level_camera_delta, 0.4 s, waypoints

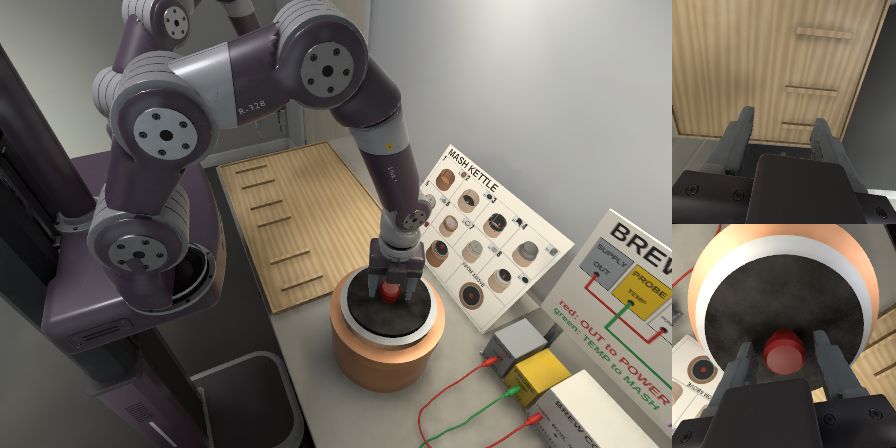R 109 597 425, 0 100 0, -100 0 10, 60. L -202 586 1025, 0 100 0, -95 0 -33, 60. Base. Camera 819, 0 70 72, 100 0 0

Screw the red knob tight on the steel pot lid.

R500495500 L500500500 B500500500
